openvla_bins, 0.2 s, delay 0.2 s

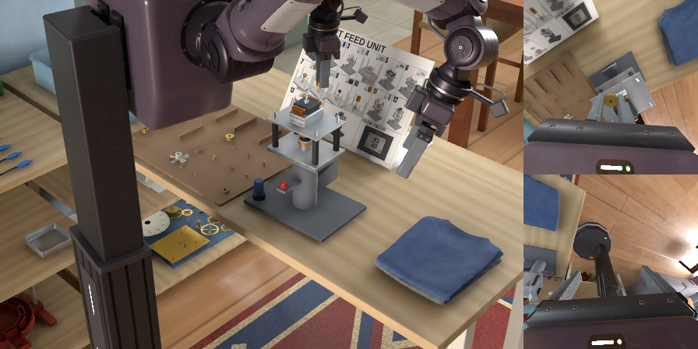R 244 -31 1324, -39 80 46, -25 39 -89, 110. L 140 -220 1832, 1 84 55, 20 54 -82, 23. Base. Camera 1914, -1 -83 -55

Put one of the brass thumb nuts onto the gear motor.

128 128 128 128 128 128 255 134 145 122 130 122 124 23 128 128 128
